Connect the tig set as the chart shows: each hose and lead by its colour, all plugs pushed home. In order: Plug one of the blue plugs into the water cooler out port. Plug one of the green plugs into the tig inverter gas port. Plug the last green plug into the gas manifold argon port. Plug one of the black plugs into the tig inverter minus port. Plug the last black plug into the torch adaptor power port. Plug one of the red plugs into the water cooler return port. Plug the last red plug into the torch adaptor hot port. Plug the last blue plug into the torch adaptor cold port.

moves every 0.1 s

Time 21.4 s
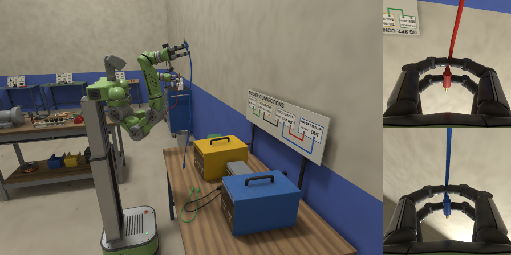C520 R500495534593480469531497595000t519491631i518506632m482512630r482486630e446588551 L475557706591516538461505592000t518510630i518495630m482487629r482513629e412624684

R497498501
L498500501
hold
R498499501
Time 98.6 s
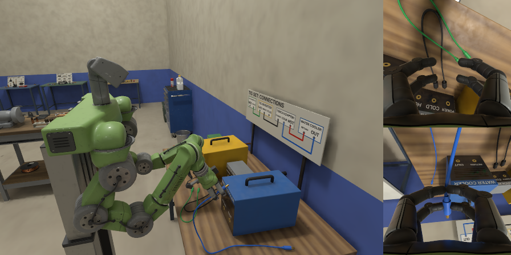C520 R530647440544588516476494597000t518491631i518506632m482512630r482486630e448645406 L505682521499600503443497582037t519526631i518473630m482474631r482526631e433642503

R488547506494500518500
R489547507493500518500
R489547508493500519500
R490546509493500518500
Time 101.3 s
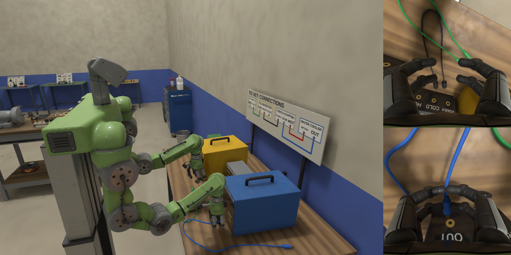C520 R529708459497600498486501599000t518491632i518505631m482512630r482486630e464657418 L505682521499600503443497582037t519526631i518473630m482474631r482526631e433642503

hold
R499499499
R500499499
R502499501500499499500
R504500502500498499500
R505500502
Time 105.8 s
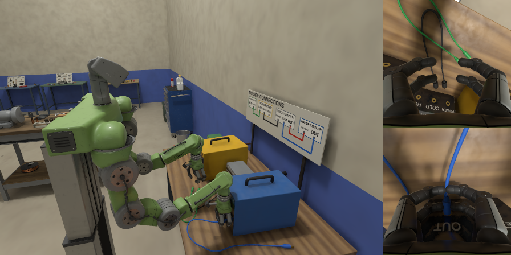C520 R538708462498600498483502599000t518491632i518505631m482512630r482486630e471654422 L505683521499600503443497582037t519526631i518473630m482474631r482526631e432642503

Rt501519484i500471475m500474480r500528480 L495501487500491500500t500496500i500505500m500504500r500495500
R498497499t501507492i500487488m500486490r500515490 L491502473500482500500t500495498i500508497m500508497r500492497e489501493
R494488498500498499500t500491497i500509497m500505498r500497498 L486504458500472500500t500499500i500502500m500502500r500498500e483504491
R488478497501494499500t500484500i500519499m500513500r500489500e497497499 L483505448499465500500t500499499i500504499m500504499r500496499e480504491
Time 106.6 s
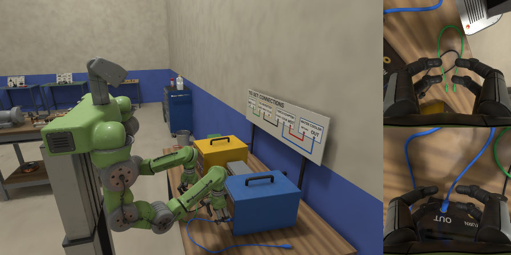C520 R529697458499600498449502586027t518479631i518522631m482521631r482479631e465656418 L497686489498600501401498516024t519522630i518482629m482482629r482518629e421644498

R484494480500461500500t500488502i500512503m500513503r500487503e492503494 L490504460499475500500e497499499
R485494478500461500500t500487508i500516510m500517510r500483510 L493503475498484500500
R484492476500461500500t500484515i500517515m500517515r500483515 L496501488
R484490475500461500500i500512512m500512512r500488512 L498500496499498500500
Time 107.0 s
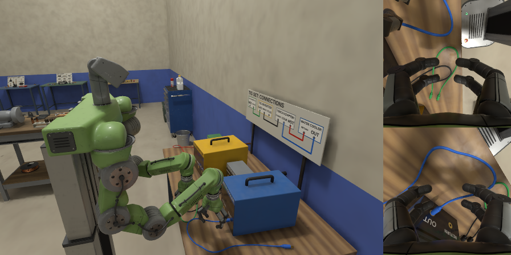C520 R522695450501600498411502545060t518462639i518539641m482540641r482460641e457656412 L494688477498600500401498489027t519522631i518478630m482478630r482521630e419643498

R485489477499463500500i500506506
R487490481499467500500
R491494487499477501500 L499499500500500500500
R494498492500486501500t500499500
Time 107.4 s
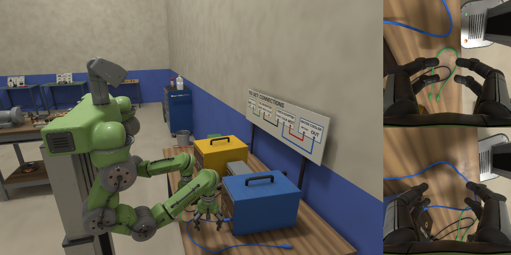C520 R516691442502600498400502501073t518456646i518545647m482545647r482455647e451652408 L494688477498600500401498489027t519522631i518478630m482478630r482522630e419643497

R497500496500493500500 L500500500
hold
R498500500499499500500
hold
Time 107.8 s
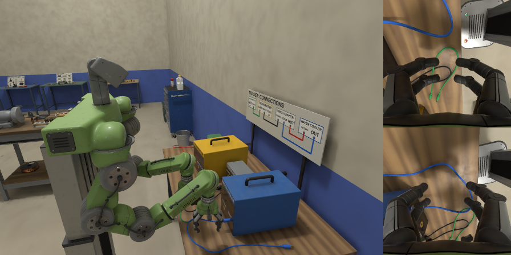C520 R516691441502600498400502494074t518455647i518545647m482545647r482455647e450651407 L494688477497600500401497489027t519522631i518478630m482478630r482522630e420643497

hold
hold
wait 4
B500502500
B499507498
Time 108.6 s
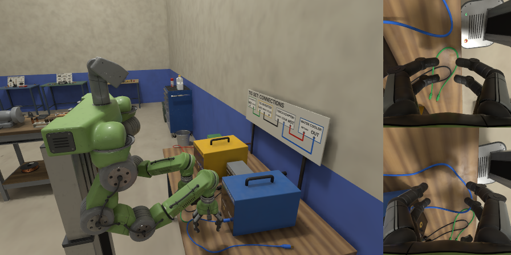C520 R515691441502600498400502494074t518455647i518545647m482545647r482455647e450651407 L494688477497600500401497489027t519522631i518478630m482478630r482522630e419643498

L499499500 B499514496
B499522493
R498499503500500500500 B498530491
B498537489
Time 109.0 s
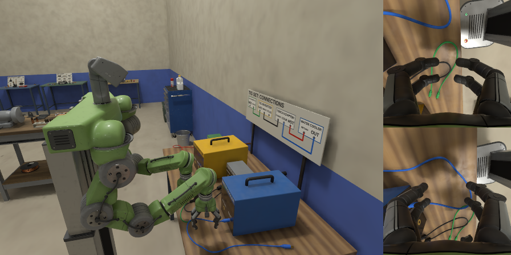C520 R513691447502600498400502496074t518455647i518545647m482545647r482455647e447651415 L493688483497600500400497491027t519522631i518478630m482478630r482522630e418643506

B497543487
L499500501 B497549485
B497554484
R499499501 B497559483
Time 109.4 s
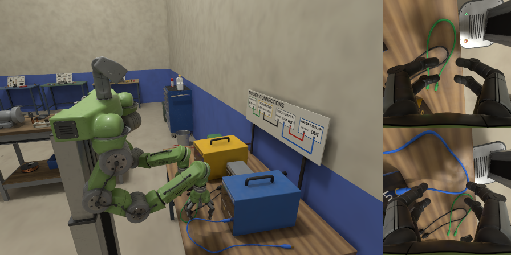C520 R507691462502600498400502500074t518455647i518545647m482545647r482455647e440651432 L489688499497600500400497495027t519522631i518478630m482478630r482522630e415643524

B497563482
B496566480
B496567480
B496568480
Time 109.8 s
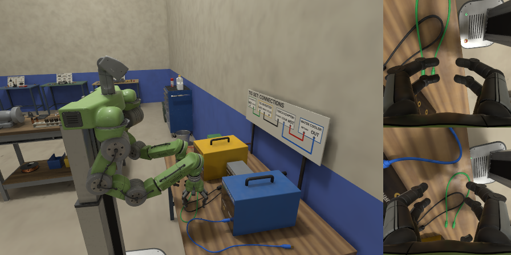C520 R501691483501600498400502505074t518455647i518545647m482545647r482455647e432651457 L484688521497600500400497501027t519522631i518478630m482478630r482522630e413643550

B497569480
B497568479
B496566480
B496564481
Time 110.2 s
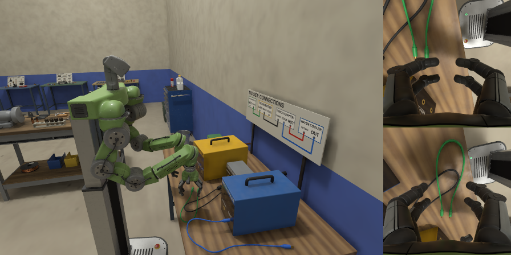C520 R496691503501600498401502511074t518455647i518545647m482545647r482455647e425651483 L482688542498600500400498506027t519522631i518478630m482478630r482522630e411643577

B497561482
B497557483
B497552485
B497546486
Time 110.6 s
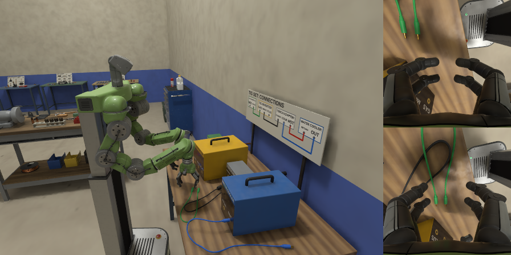C520 R493691523501600498401502516074t518455647i518545647m482545647r482455647e421651506 L480688562498600500401498511027t519522631i518478630m482478630r482522630e412643600

B498540488
B498533490
B498526493
B499518495
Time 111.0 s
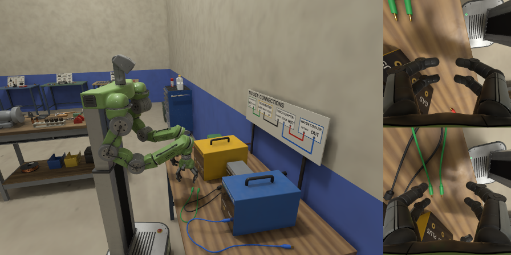C520 R491691536501600498402502519074t518455647i518545647m482545647r482455647e419651519 L479688576497600500401497514027t519522631i518478630m482478630r482522630e412643614

B500510497
hold
hold
hold
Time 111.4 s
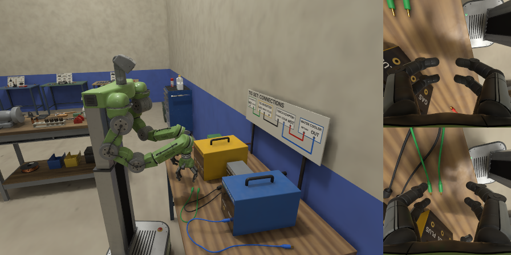C520 R491691538501600498402502520074t518455647i518545647m482545647r482455647e418651522 L480688578497600500401497515027t519522631i518478630m482478630r482522630e413643617

hold
hold
hold
hold
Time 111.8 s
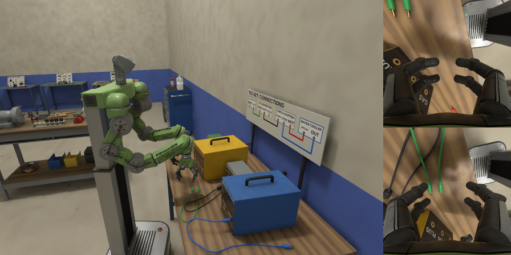C520 R491691537501600498402502520074t518455647i518545647m482545647r482455647e418651522 L479688578497600500401497515027t519522631i518478630m482478630r482522630e413643617

hold
hold
R498509501 L501507501
R498520502e494508500 L502513503
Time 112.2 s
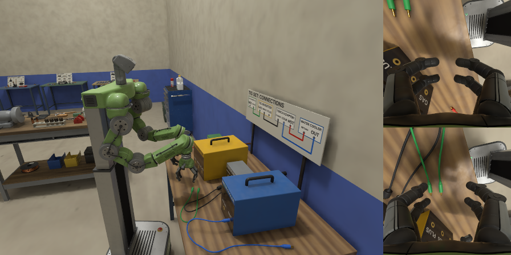C520 R491691538501600498402502520074t518455647i518545647m482545647r482455647e418652522 L480688578498600500401497515027t519522631i518478630m482478630r482522630e413644617

R498529503 L501510503
R498531503 L500503502500500500500
R498524502
R499515501
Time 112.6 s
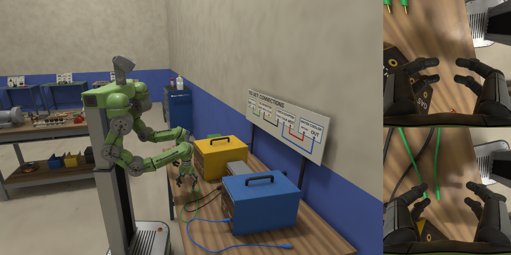C520 R490704539501600498402501520074t518455647i518545647m482545647r482455647e416657521 L480692579497600500401497515027t519522631i518478630m482478630r482522630e413645617

R499507500
hold
R499500500
hold
hold
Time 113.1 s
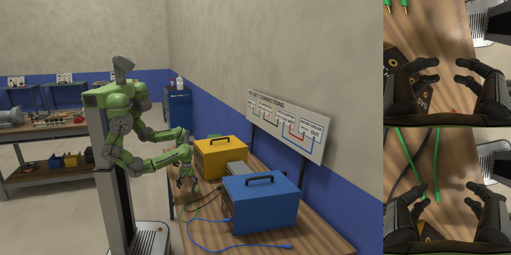C520 R490706539501600498402501520074t518455647i518545647m482545647r482455647e416658521 L480692579497600500401497515027t519522631i518478630m482478630r482522630e413645617

hold
R500511501500499500500
R501521502
R500522502
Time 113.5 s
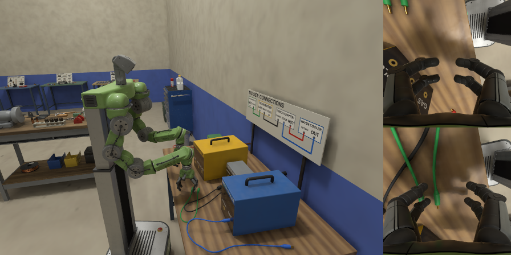C520 R491712539501600498402501519074t518455647i518545647m482545647r482455647e416660521 L480692579497600500401497515027t519522631i518478630m482478630r482522630e413645617

R500516500
R505508498
R512502497
R516500497
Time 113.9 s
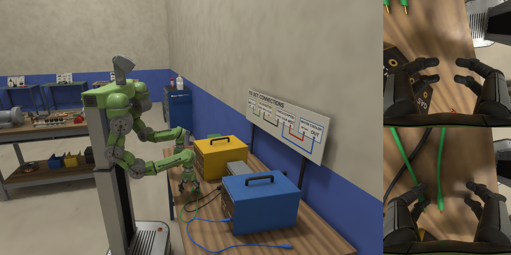C520 R494715539501600498402501519074t518455647i518545647m482545647r482455647e418661522 L480692579497600500401497515027t519522631i518478630m482478630r482522630e413645617

R515500497t500503497i500497498m500497498r500502498
Rt500505494i500495495m500495495r500505495
R501499500t500505493i500495493m500495493r500505493
R497505500t500505493i500496493m500496493r500505493
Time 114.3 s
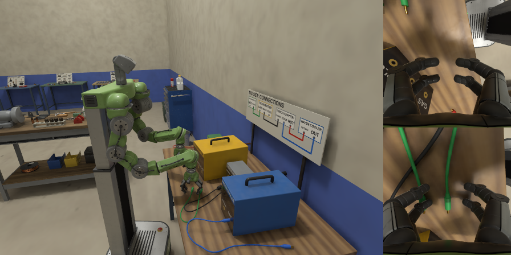C520 R497716538501600498402501519062t518461640i518539641m482539641r482461641e422661522 L481692579497600500401497515027t519522631i518478630m482478630r482522630e413645617

R497510500t500504494i500496493m500496493r500504493
R497510500i500495493m500495493r500504493
R498508501t500502498i500495493m500495493r500504493
Rt500501499i500495495m500495495r500505495
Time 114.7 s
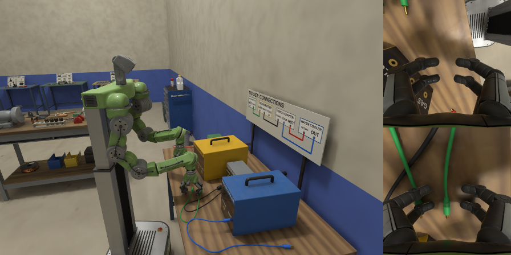C520 R497719538501600498402502519051t518465634i518533632m482533632r482467632e421662522 L480692579497600500401497515027t519522631i518478630m482478630r482522630e413645617

Rt500502497i500496497m500496497r500505497
Rt500503496i500496499m500496499r500505499
Rt500504497i500495500m500495500r500505500
Rt500504499i500495500m500495500r500505500
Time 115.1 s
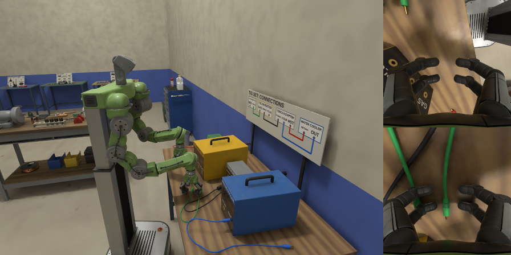C520 R497720538501600498402501519043t518468631i518527631m482528631r482473631e421662522 L480692579497600500401497515027t519522631i518478630m482478630r482522630e413645617

Rt500504500i500495500m500495500r500505500
Rt500503500i500495500m500495500r500505500
Rt500506500i500495500m500495500r500505500
Ri500495500m500495500r500505500
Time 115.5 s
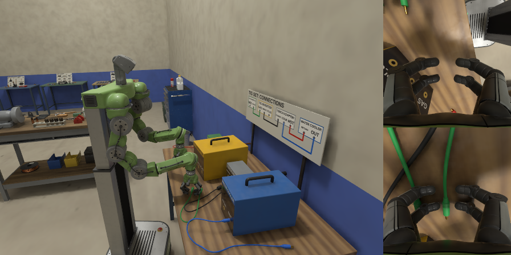C520 R497720538501600498402501519031t518474631i518522630m482522631r482479631e421662522 L480692579497600500401497515027t519522631i518478630m482478630r482522630e413645617

Rt500505500i500495500m500495500r500505500
Rt500504500i500495500m500495500r500505500
Rt500504500i500495500m500495500r500505500
Rt500504500i500495500m500495500r500505500
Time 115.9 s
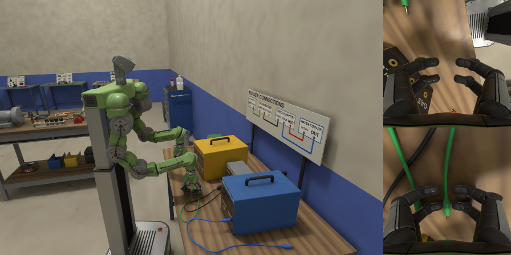C520 R497720538501600498402501519020t518479631i518516630m482516631r482484631e421662522 L480692579497600500401497515027t519522631i518478630m482478630r482522630e413645617

Rt500505500i500495500m500495500r500505500
Rt500505500i500495500m500495500r500505500
Rt500505500i500495500m500500499r500500499
Rt500505499i500495500m500500499r500499499
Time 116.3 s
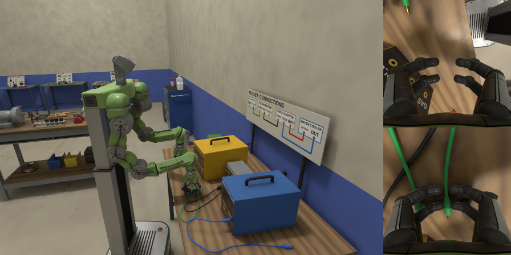C520 R497720538501600498402501519010t518485631i518511631m482514631r482486631e421662522 L480692579497600500401497515027t519522631i518478630m482478630r482522630e413645617

Rt500505499i500495500
Rt500504500i500495500
Rt500504500i500495500
Rt500505500i500494499
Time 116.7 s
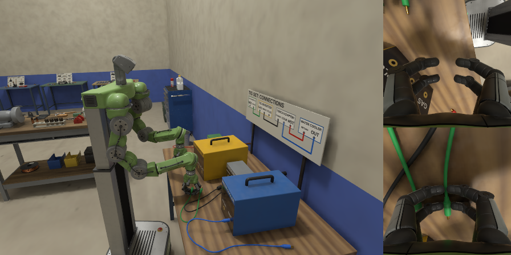C520 R497720538501600498402501519002t518489632i518507632m482514630r482485631e421662522 L480692579497600500401497515027t519522631i518478630m482478630r482522630e413645617

Rt500505499i500493499
Rt500506495i500489493m500491496r500509496
Rt500514488i500478482m500479487r500521487
Rt500521482i500470471m500472478r500529478
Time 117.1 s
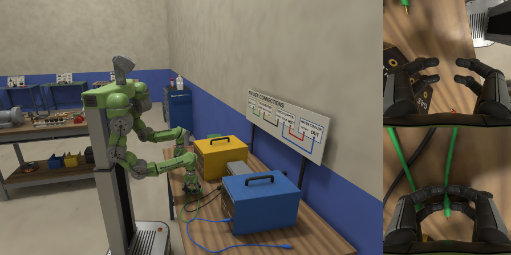C520 R497720538501600498402501519000t518490631i518505631m482511629r482487630e421662522 L480692579497600500401497515027t519522631i518478630m482478630r482522630e413645617

Rt500521483i500470472m500472479r500529478
Ri500470474m500473479
hold
Rt500521483
hold
Ri500470474
R497490500
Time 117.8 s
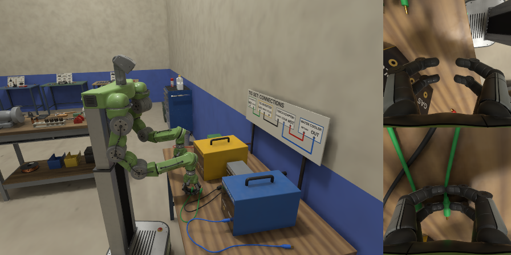C520 R497720538501600498402501519000t518490631i518505631m482511629r482487630e421662522 L480692579497600500401497515027t519522631i518478630m482478630r482522630e413645617

R493477499500499500500
R480470498500498500500
R463471497500497500500
R450478496500497500500 L504500492
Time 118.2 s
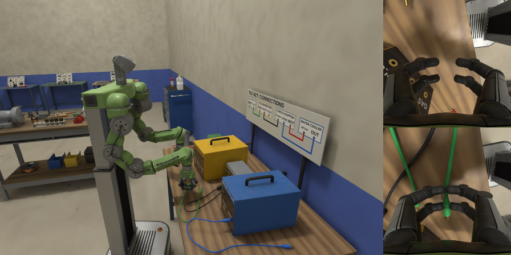C520 R489709537502600498401502517000t518490631i518505631m482511629r482487630e413660521 L481692579497600500401497515027t519522631i518478630m482478630r482522630e413645617

R445486495500497500500 L511502481
R445494494500496501500 L521503467
R447499494500496502500m500472479 L530504455
R456501495500497502500 L535505449
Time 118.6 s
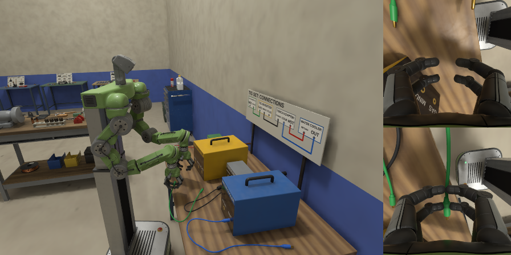C520 R469705535503600498401503512000t518490631i518505631m482511629r482487630e392657516 L487693569497600501401497515027t519522631i518478630m482478630r482522630e424645609

R468501497 L536507448
R482500499500499501500m500472478r500530477 L535508449
L535509450
L533513453
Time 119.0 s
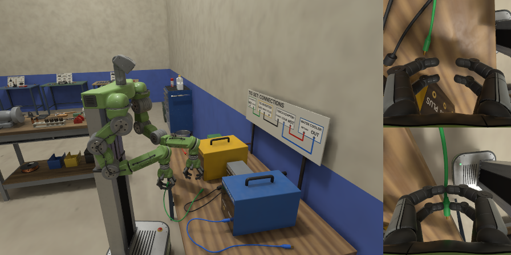C520 R458705534502600498401502510000t518490631i518505631m482511630r482486630e383656514 L504697545496600502401496515027t519522631i518478630m482478630r482522630e442641593

L530518457
L521520470
L511517484
L503511495
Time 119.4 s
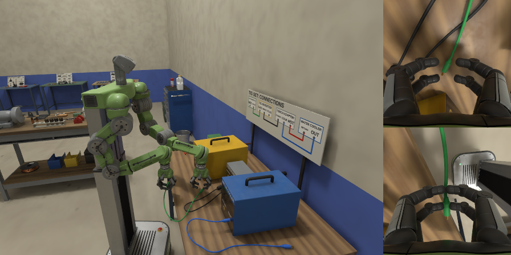C520 R458706533501600498400501510000t518490631i518505631m482511630r482486630e384656514 L514705532496600502401496515027t519522631i518478630m482478630r482522630e453637582

L500505500
hold
L499500501
hold
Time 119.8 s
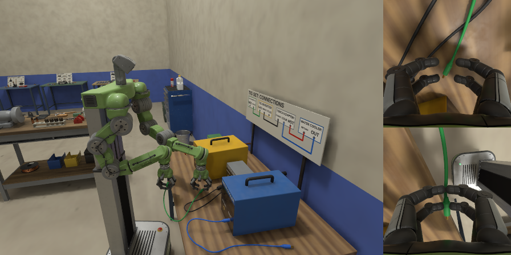C520 R457705534501600498401502510000t518490631i518505631m482511630r482486630e384656514 L514706532497600501401497515027t519522631i518478630m482478630r482522630e453638582

hold
hold
hold
hold
R499500502 L499499502
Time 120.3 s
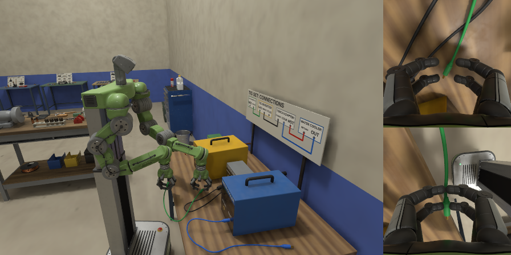C520 R458706534501600498401501510000t518490631i518505631m482511630r482487630e384656514 L514706532497600500401497515027t519522631i518478630m482478630r482522630e453638582

R499500502
hold
hold
Re500499500 L495502502500514500500t500498499e497508502
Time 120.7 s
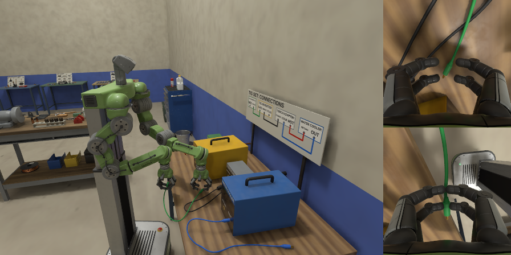C520 R458706534501600498401501510000t518490631i518505631m482511630r482487630e384656514 L514706532497600500401497517027t519522631i518478630m482478630r482522630e453638582

L492506504500527500500t500495499i500504499m500504499r500496499
L491514504500528500500t500498500i500502500m500502500r500498500
L494519502500521500500t500498499i500503499m500503499r500497499
L496520502500511500500t500501501i500500501m500500501r500500501
